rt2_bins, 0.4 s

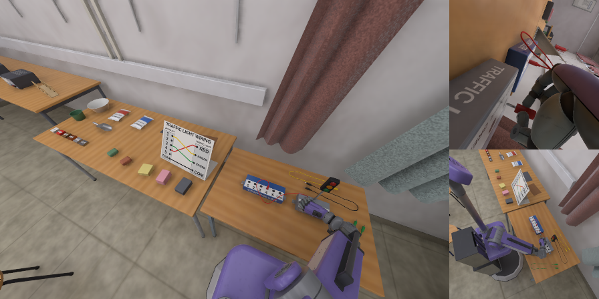R 546 -90 73, 88 29 -37, -30 95 3, 0, tips 18 36 104, 19 58 104, 7 33 73, -8 29 66, -17 31 59. Base. Head 23 49. Camera 28 201 927, 61 26 -75, 39 -92 0

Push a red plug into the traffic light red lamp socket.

0 128 128 126 128 128 128 253 128 128 128 128 128 128 128 128 128 128 128 128 128 128 128 128 128 128 128 128
